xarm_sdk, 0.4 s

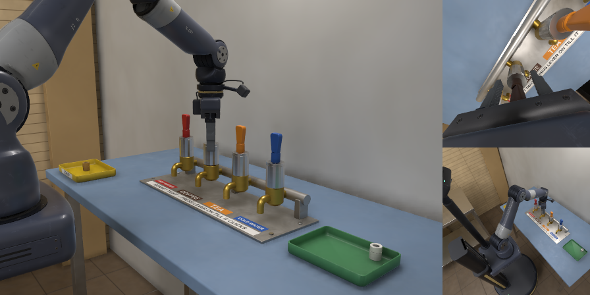R 586 121 129, -1 -1 -100, -61 -79 1, 62. Base. Camera -41 -728 360, 60 77 -22, 79 -61 0
arm.set_servo_cartesian([586.1, 120.9, 128.8, 179.3, 0.0, -37.6])
arm.set_gripper_position(479)
base.move(0.0, 0.0, 0.0)

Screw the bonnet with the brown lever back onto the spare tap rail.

arm.set_servo_cartesian([586.5, 120.1, 128.7, 179.6, 0.4, -5.3])
arm.set_gripper_position(180)
